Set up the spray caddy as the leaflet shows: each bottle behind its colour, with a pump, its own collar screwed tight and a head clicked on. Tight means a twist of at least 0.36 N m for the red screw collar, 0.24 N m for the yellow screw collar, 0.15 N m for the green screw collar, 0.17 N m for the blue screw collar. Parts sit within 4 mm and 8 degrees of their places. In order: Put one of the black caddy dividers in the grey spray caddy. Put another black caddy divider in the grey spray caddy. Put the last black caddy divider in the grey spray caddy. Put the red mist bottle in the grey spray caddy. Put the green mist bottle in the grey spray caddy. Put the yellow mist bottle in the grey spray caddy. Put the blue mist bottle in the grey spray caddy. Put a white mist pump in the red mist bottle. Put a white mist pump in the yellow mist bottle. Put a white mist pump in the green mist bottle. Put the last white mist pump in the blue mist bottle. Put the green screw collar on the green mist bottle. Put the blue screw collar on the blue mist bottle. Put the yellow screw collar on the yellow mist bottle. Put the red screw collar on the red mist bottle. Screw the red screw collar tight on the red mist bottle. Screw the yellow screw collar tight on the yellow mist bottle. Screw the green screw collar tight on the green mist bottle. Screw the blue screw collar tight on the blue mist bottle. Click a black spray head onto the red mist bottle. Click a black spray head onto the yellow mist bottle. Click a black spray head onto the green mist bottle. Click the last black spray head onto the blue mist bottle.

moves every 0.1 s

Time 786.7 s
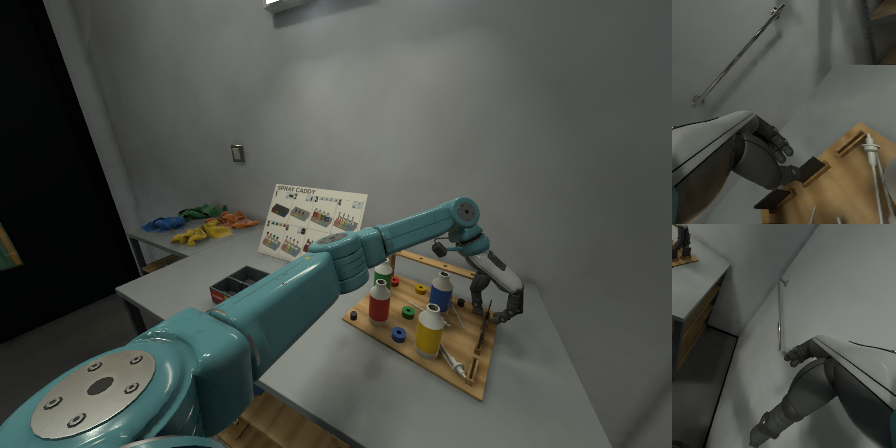C521 R601535173500600500582500557096t515488623i521606624m504606625e576545116 L582589348500600500423500564016t515469625i521438625m504438625e501552341 E555521

L500518501
L500517501
L500515500
L499511500
L499505500
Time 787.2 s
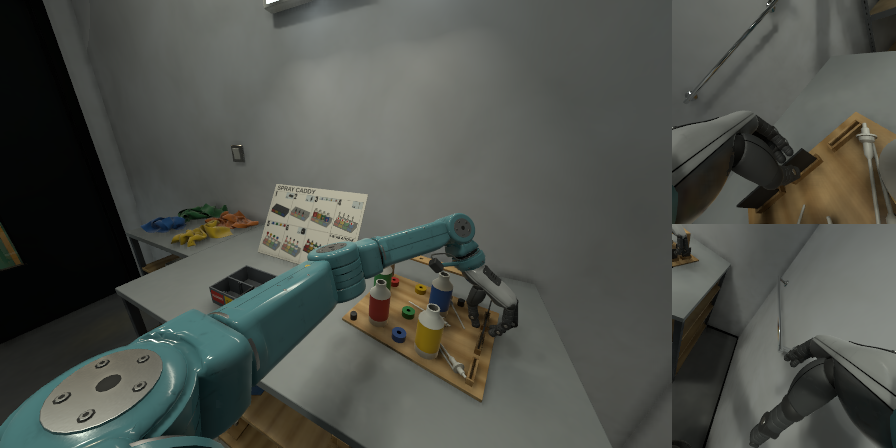C521 R601535173500600500582500557096t515488623i521606624m504606625e576545116 L582597349500600500423500564016t515469625i521438625m504438625e500556341 E555521

hold
hold
Lt500496500i500502500m500503500
Lt500494500i500504500m500505500
Lt500494500m500505500
Lt500494500i500504500m500505500
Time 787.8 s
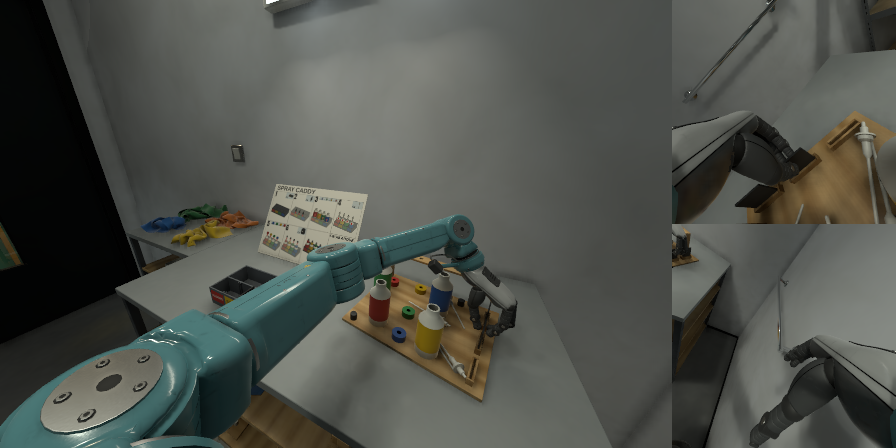C521 R601535173500600500582500557096t515488623i521606624m504606625e576545116 L582597349500600500423500564008t515464625i521441625m504442625e500557341 E555521

Lt500494500i500504500m500505500
Lt500494500i500504500m500505500
Li500505500m500505500
Lt500499499i500505500m500500499
Lt500496499i500501500m500502499
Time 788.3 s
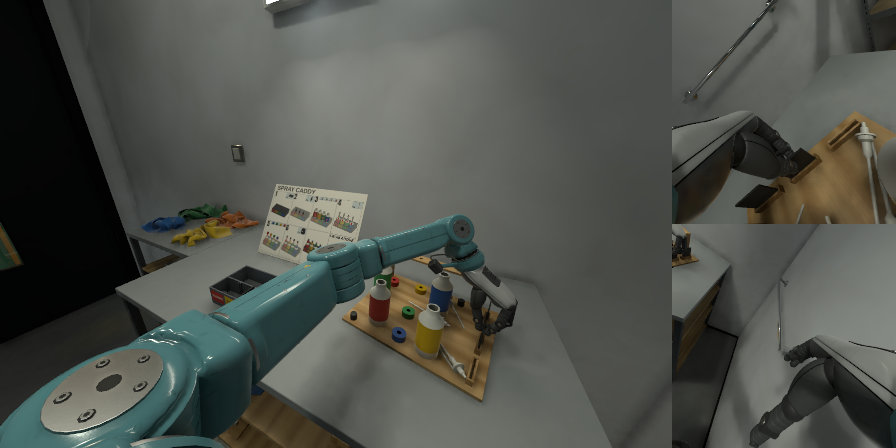C521 R601535173500600500582500557096t515488623i521606624m504606625e576545116 L582597349500600500423500564000t515461626i521446626m504446626e500557341 E555521

Lt500491497i500502499m500503498
L500501500t501489497i500502498
Li500504498m500504498
hold
L500493500
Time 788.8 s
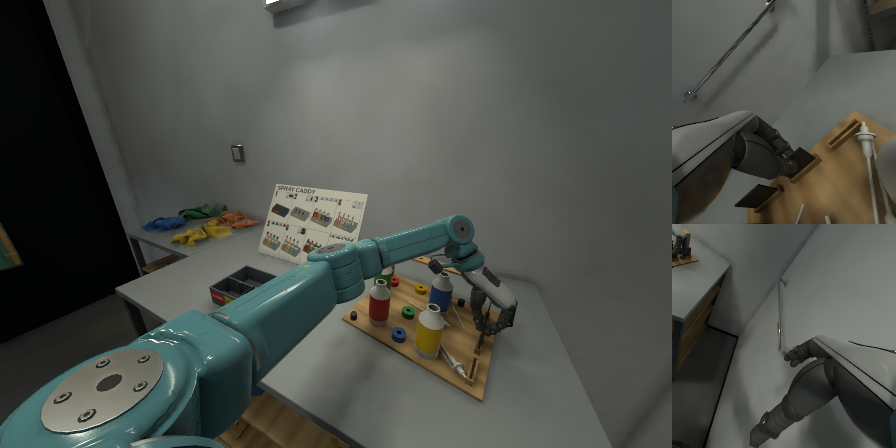C521 R601535173500600500582500557096t515488623i521606624m504606625e576545116 L582597349500600500423500564000t515459625i522445625m503446626e500557341 E555521

L500481500
L499470500e499482501
L497464501
L489461502500499500500
L478461504
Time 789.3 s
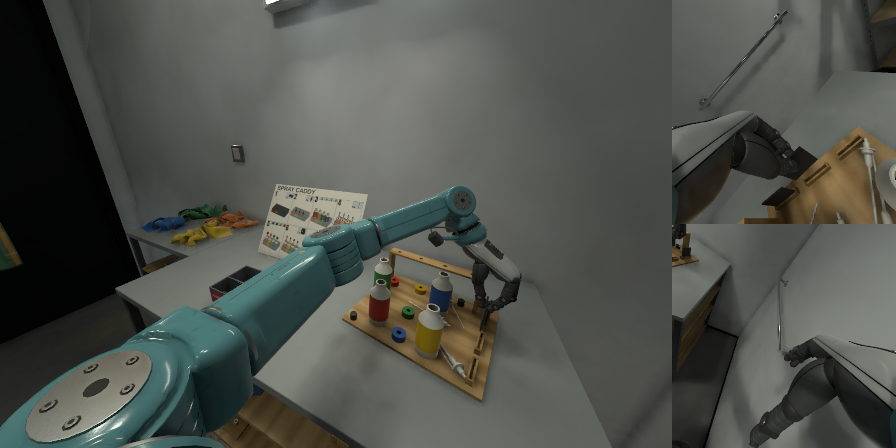C521 R601535173500600500582500557096t515488623i521606624m504606625e576545116 L580582349500600500422500563000t516459625i522445625m503446626e499549342 E555521

L467461506500498500500
L462461507499498500500
L460462508499498500500
L457467508500498500500e464489510
L453473508500498501500e462489509
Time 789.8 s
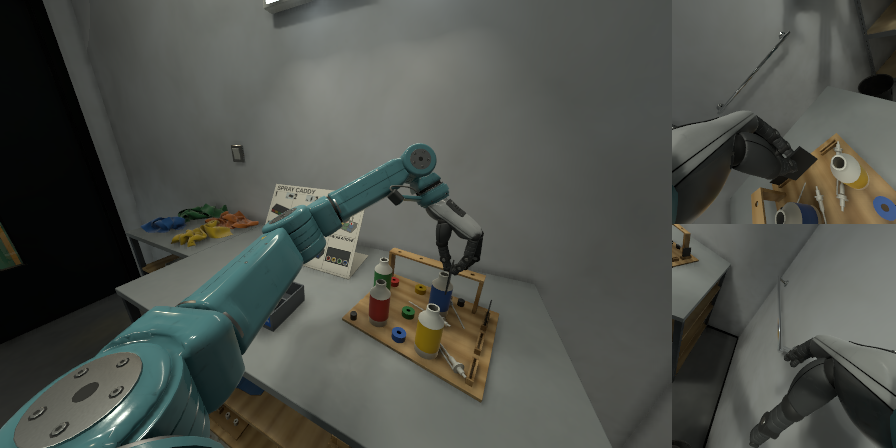C521 R601535173500600500582500557096t515488623i521606624m504606625e576545116 L557560353501600501420500560000t516459625i522445625m503446626e481543349 E555521

L450480509499498501500
L448487510499498501500
L446494510500498500500
L446498510500498500500
L446500510
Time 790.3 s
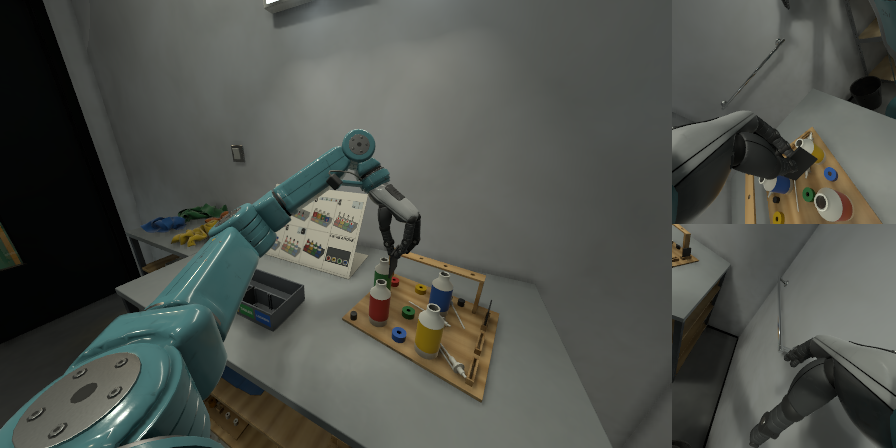C521 R601535173500600500582500557096t515488623i521606624m504606625e576545116 L528555359501600501417500556000t516459625i522445625m503446626e457543351 E555521

L446500511499499501500
L445501511499498501500
L445500510500498501500
L446501510500498501500
L447503510500498501500
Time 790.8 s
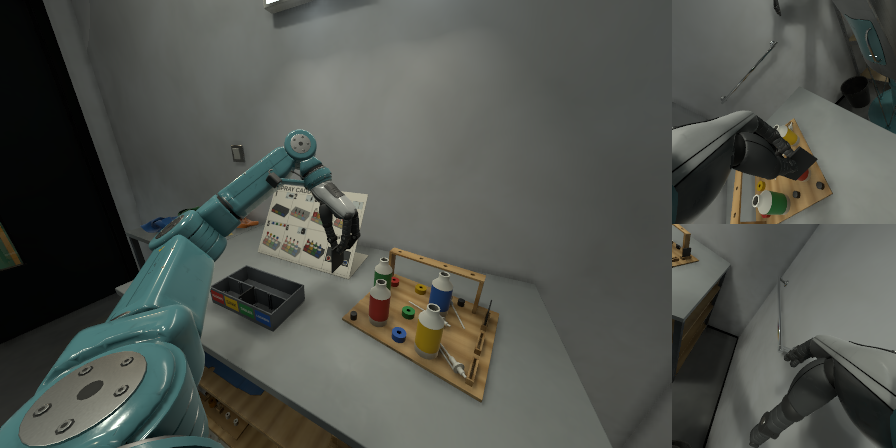C521 R601535173500600500582500557096t515488623i521606624m504606625e576545116 L501555364500600501416500554000t516459625i522445625m503446626e434545346 E555521

L447506510500498501500
L447512510500498500500
L449518509500498500500
L452524509500498501500e469503478
L455530509500498501500
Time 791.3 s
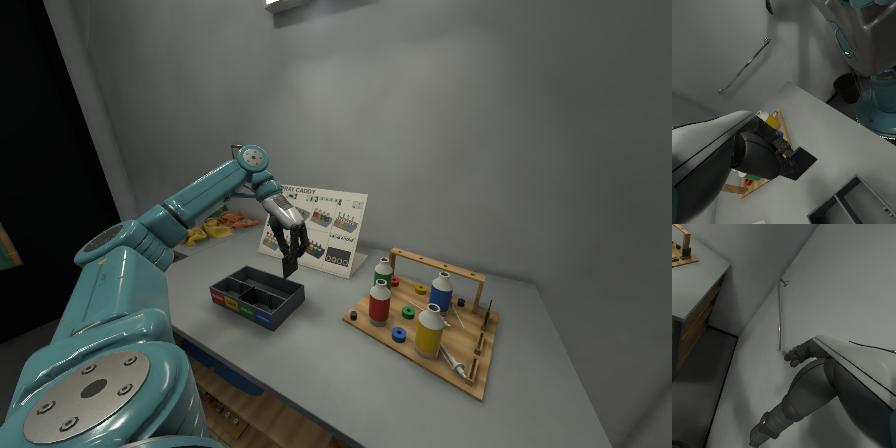C521 R601535173500600500582500557096t515488623i521606624m504606625e576545116 L473563369500600501414500550000t516459625i522445625m503446626e415546335 E555521

L458535508500498501500t500492497i499505498m501504499
L461538507500498501500
L466534506500498500500
L474527505
L484518503500499501500
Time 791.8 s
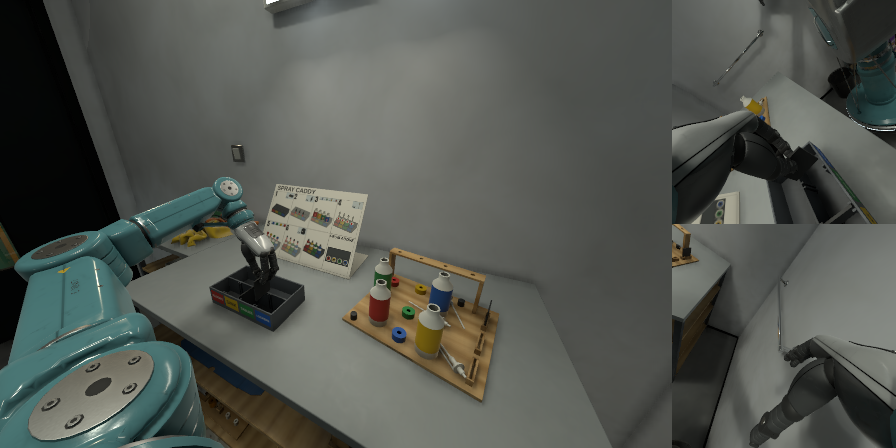C521 R601535173500600500582500557096t515488623i521606624m504606625e576545116 L453582373500600500412500547000t515460625i521445625m504446626e405546325 E555521

L493508501
hold
hold
L500500501501503498500
L501501502502506497500
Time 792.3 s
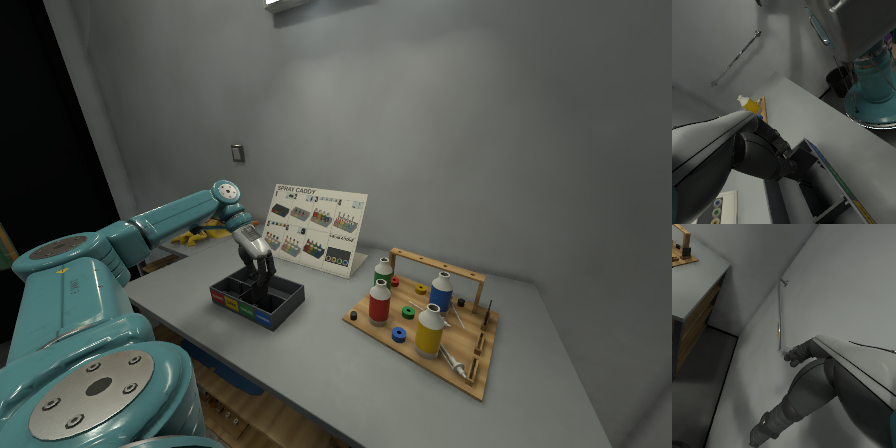C521 R601535173500600500582500557096t515488623i521606624m504606625e576545116 L452584373501600501413500550000t515460625i521445625m504446626e405546325 E555521

L501503501502505498500
L500505501501503499500
L500507500501501499500
L500509500
L500510500
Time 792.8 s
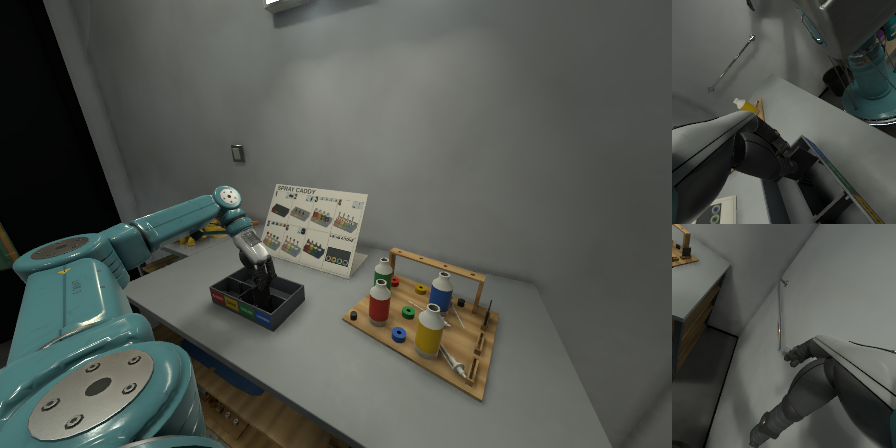C521 R601535173500600500582500557096t515488623i521606624m504606625e576545116 L452587374503600503415501553000t515460625i521445625m504446626e405547325 E555521

L500511500
L500514500
L500515500
L500515500
L500514500
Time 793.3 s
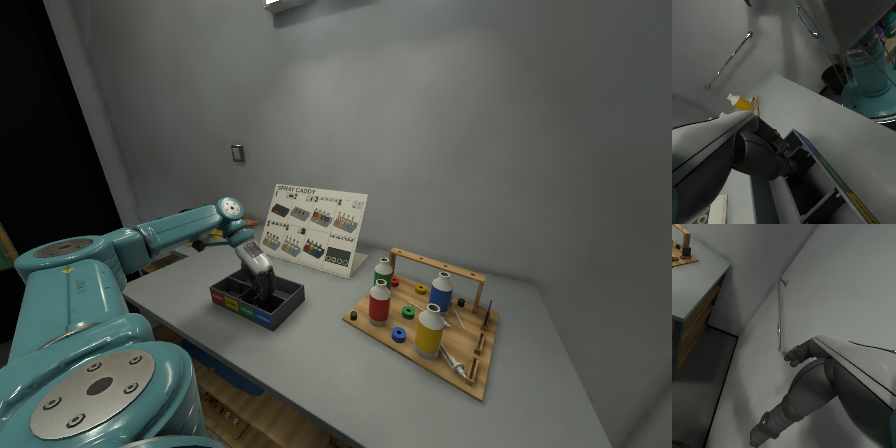C521 R601535173500600500582500557096t515488623i521606624m504606625e576545116 L452595374503600503415501553000t515460625i521445625m504446626e404547324 E555521

L500512500
L500509500
L500505500
hold
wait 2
Lt500496499i500502499m500502499
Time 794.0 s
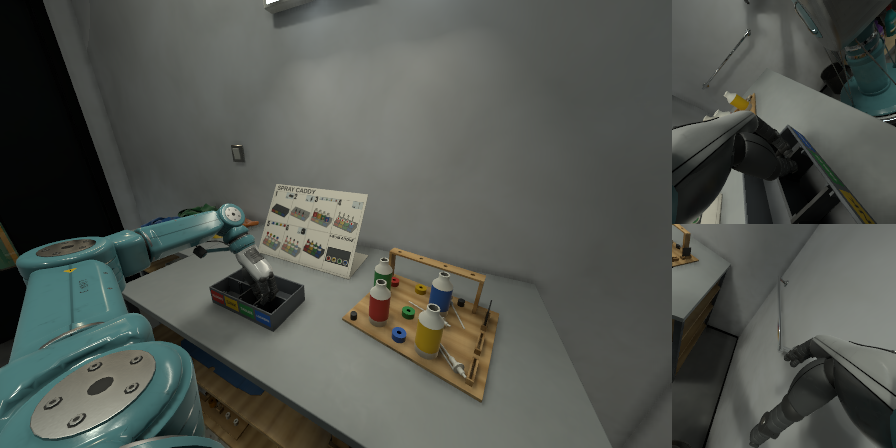C521 R601535173500600500582500557096t515488623i521606624m504606625e576545116 L452598374503600503415501553000t515460625i521445625m504446626e404547324 E555521

Lt501500500i500501500m500501500
Lt500501500i500499500m500499500
Lt500501500i500498500m500498500
Lt500502500i500497500m500497500
Lt500503500i500497500m500497500
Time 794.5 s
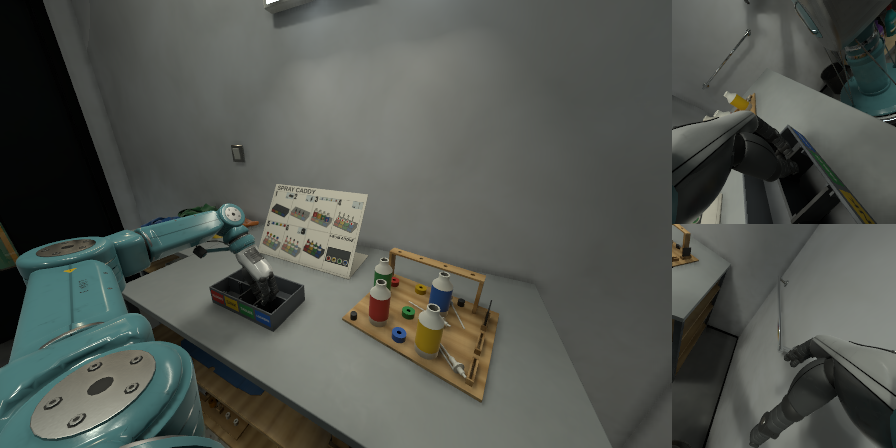C521 R601535173500600500582500557096t515488623i521606624m504606625e576545116 L452598374503600503415501553002t516462625i521444625m504445626e404547324 E555521

Lt500508499i500493500m500492499
Li500495500m500494499
Lt500505499i500497500
hold
L500494500
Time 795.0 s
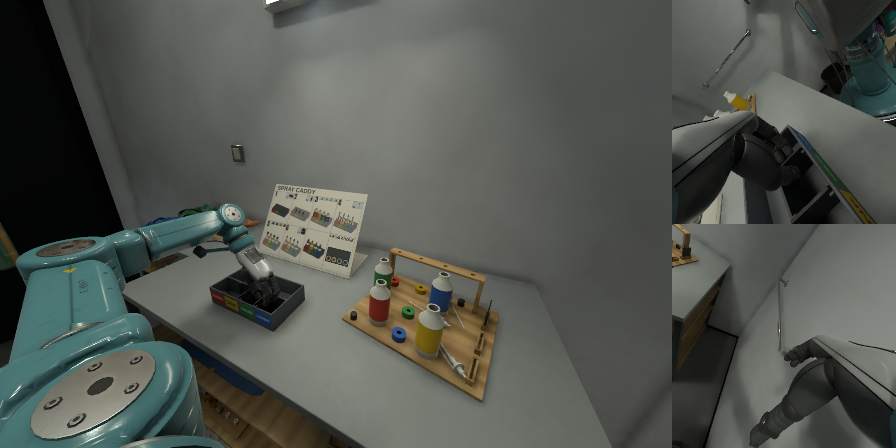C521 R601535173500600500582500557096t515488623i521606624m504606625e576545116 L452598374503600503415501553016t516469624i521438625m504438625e404547324 E555521

L500482499e500502501
L507473498
L519469497501501499500
L531470496502501498500
L540471496503501498500
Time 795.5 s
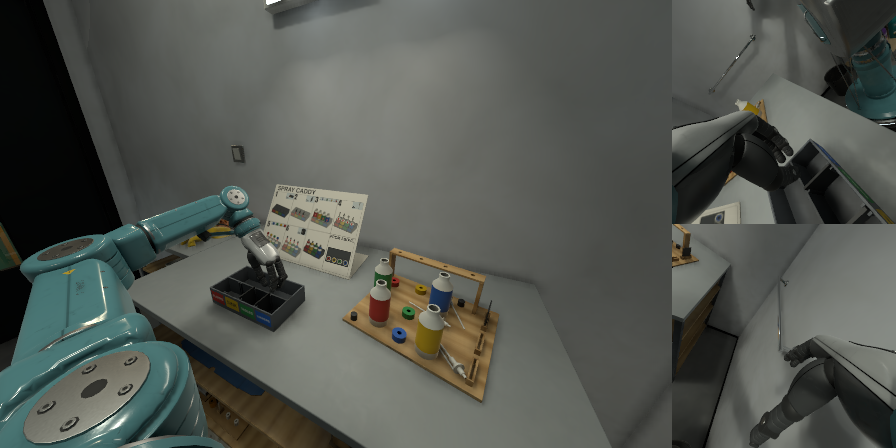C521 R601536173500600500582500557096t515488623i521606624m504606625e576545116 L460585373505600505416501554016t516469624i521438625m504438625e406547326 E555521

L544473495503501498500
L546476495503502497500
L548480494503502497500
L550485494504501497500
L551491494504501497500
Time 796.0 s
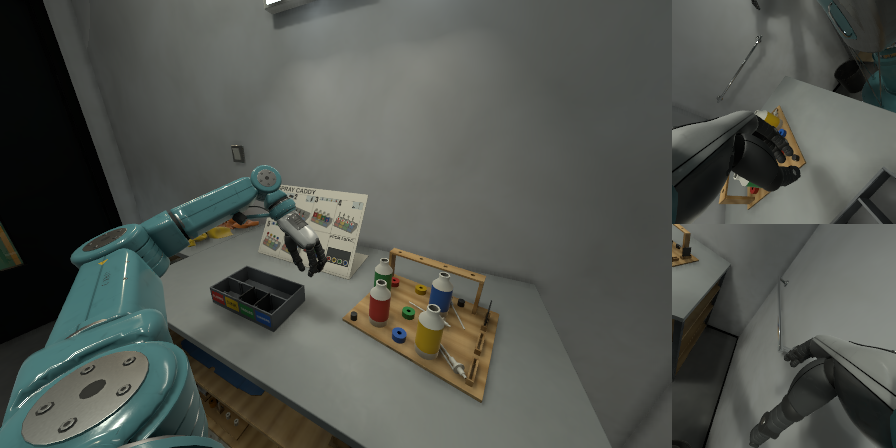C521 R601535173500600500582500557096t515488623i521606624m504606625e576545116 L483574370508599510417501556016t516469624i521438625m504438625e415547335 E555521

L551496494503501497500
L552498495503501497500
L552500494503501498500
L552500494504502498500
L552500494504502497500
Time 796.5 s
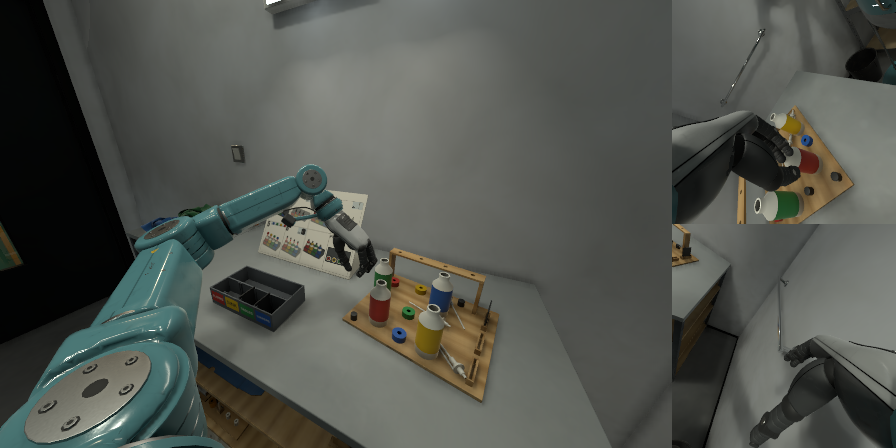C521 R601535173500600500582500557096t515488623i521606624m504606625e576545116 L514572367513598517419501558016t516469624i521438625m504438625e431547345 E555521

L552500495503501497500
L552500494503501497500
L552500494504501497500e538499510
L552500494504501497500e540496508
L552501495504501497500
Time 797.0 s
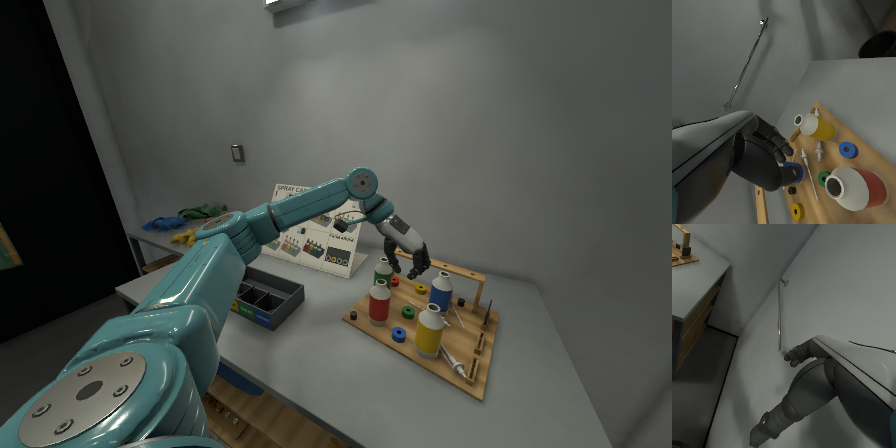C521 R601535173500600500582500557096t515488623i521606624m504606625e576544116 L542571364518596522420501560016t516469624i521438625m504438625e452546351 E555521

L551502494504501497500
L551505494504501498500
L551507495504502498500
L551511495503502497500
L550513495503501497500
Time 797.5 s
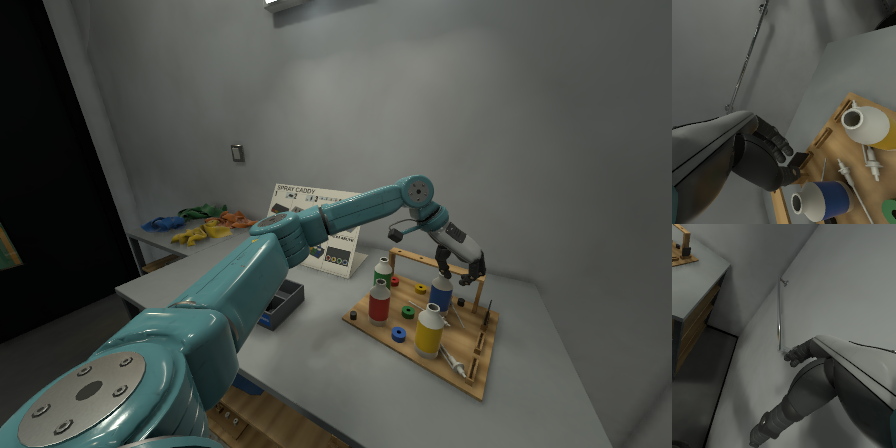C521 R601535173500600500582500557096t515488623i521606624m504606625e576544116 L568573361522594527422500562016t516469624i521438625m504438625e476546350 E555521

L548517496504501497500e539503489
L545523498504501497500e539504488
L535526502
L521526506502500499500
L509519507
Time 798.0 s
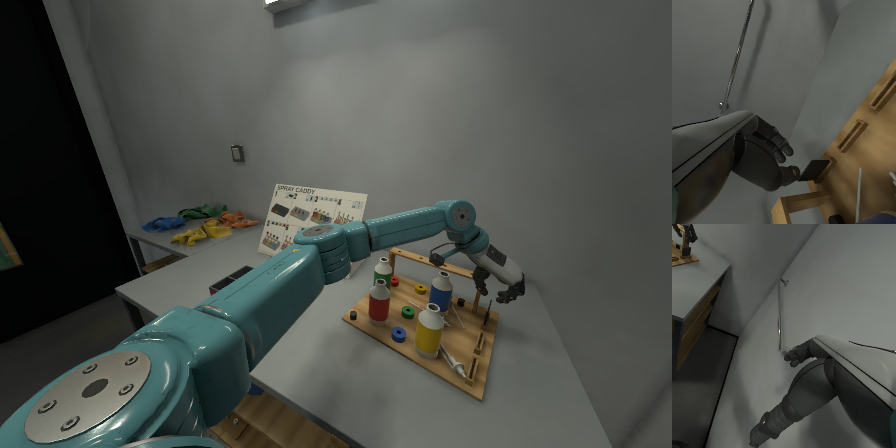C521 R601535173500600500582500557096t515488623i521606624m504606625e576544116 L591586360525591531423500563016t516469624i521438625m504437625e495550344 E555521

L503509504
hold
hold
hold
L499500500
